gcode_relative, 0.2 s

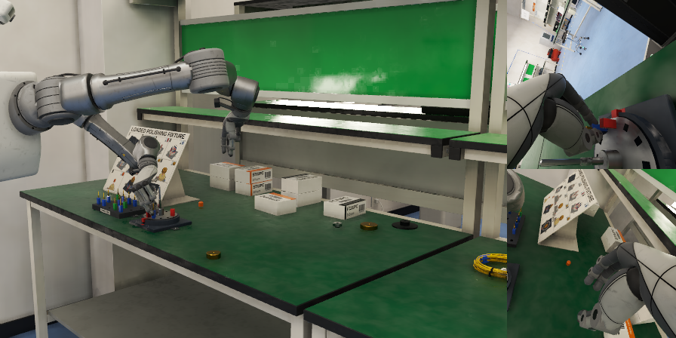R 661 -396 242, -5 8 -100, 75 66 2, 40, tips 14 23 134, 26 79 135, 7 79 135, -11 43 71. L 475 -221 58, 2 -47 -88, 98 18 -7, 0, tips 17 -39 133, 17 -60 135, 7 -49 67, -11 -47 60. Base. Camera -944 -1372 515, 86 47 -18, 48 -88 0

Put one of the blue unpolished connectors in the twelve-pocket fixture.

T1 G91 G1 X0.0 Y0.0 Z0.0 A0.0 B0.0 C0.0 S40.2
T2 G91 G1 X0.0 Y-0.4 Z-1.9 A0.0 B0.0 C0.0 S0.3
T2 M100 (thumb) -3.0 18.5 12.5
T2 M100 (index) -4.8 -17.4 14.4
